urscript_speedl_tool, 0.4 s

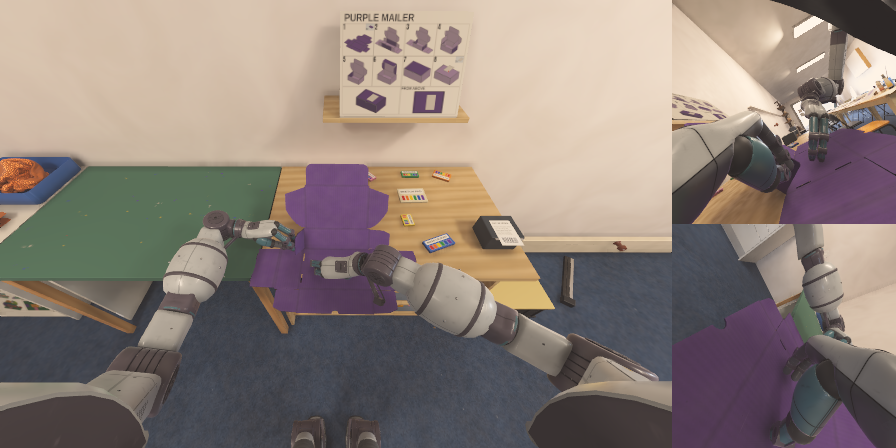R -6 722 406, -6 84 54, -100 -6 -1, 81, tips 16 9 153, 28 112 154, 6 110 155. L -162 686 473, 70 72 -6, -72 69 -5, 0, tips 21 -55 152, 31 -65 154, 6 -61 152. Base. Head 0 50. Camera 1544, 0 77 64, 100 0 0

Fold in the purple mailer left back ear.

speedl(in_tool([0.000, 0.000, 0.000, 0.00, 0.00, 0.00]), a=5) # right
rq_move(80) # right
set_thumb([0.000, 0.000, 0.000]) # right
set_index([0.000, 0.000, 0.000]) # right
set_middle([0.000, 0.000, 0.000]) # right
speedl(in_tool([-0.013, -0.097, 0.106, 0.00, -0.10, 0.09]), a=5) # left
rq_move(254) # left
set_thumb([0.000, 0.000, 0.000]) # left
set_index([0.000, 0.000, 0.000]) # left
set_middle([0.000, 0.000, 0.000]) # left
set_base([0.000, 0.000, 0.000])
set_head([0.00, 0.00])
